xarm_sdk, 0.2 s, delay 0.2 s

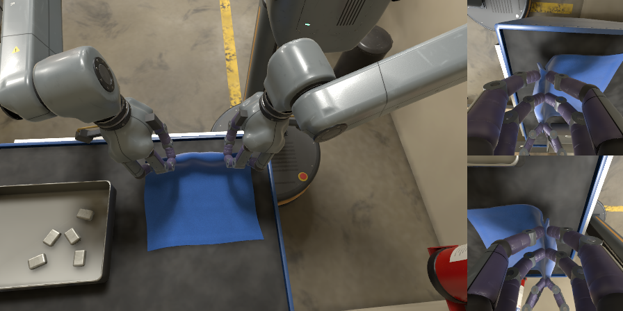R 430 -415 76, -1 26 -97, -100 -3 0, 2, tips 22 -9 177, 22 12 176, -22 7 177, -22 -7 177. L 428 -246 76, 1 -26 -97, 100 2 0, 7, tips 22 9 177, 22 -17 176, -22 -7 177, -22 7 177. Camera 717 -325 666, -44 10 -89, 9 99 7
right.set_servo_cartesian([429.8, -415.0, 76.1, 179.9, 15.2, -88.2])
right.set_gripper_position(9)
right.move_thumb(21.7, -9.2, 176.8)
right.move_index(22.1, 11.7, 176.4)
right.move_middle(-22.1, 7.1, 177.0)
right.move_ring(-22.1, -7.2, 177.1)
left.set_servo_cartesian([427.9, -246.2, 76.0, 179.9, 15.1, 91.0])
left.set_gripper_position(41)
left.move_thumb(21.5, 9.3, 176.6)
left.move_index(22.1, -17.1, 176.1)
left.move_middle(-22.1, -7.4, 176.9)
left.move_ring(-22.1, 7.1, 176.9)

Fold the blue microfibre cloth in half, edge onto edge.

right.set_servo_cartesian([495.8, -407.2, 96.8, 179.8, 15.1, -88.3])
right.set_gripper_position(0)
right.move_thumb(21.7, -0.8, 173.4)
right.move_index(22.1, 0.2, 172.1)
right.move_middle(-22.1, -4.7, 172.1)
right.move_ring(-22.1, 4.1, 171.9)
left.set_servo_cartesian([492.0, -238.4, 96.2, 180.0, 15.1, 91.5])
left.set_gripper_position(0)
left.move_thumb(21.8, 1.7, 173.6)
left.move_index(22.1, -6.9, 172.7)
left.move_middle(-22.1, 2.6, 172.5)
left.move_ring(-22.1, -2.8, 172.5)
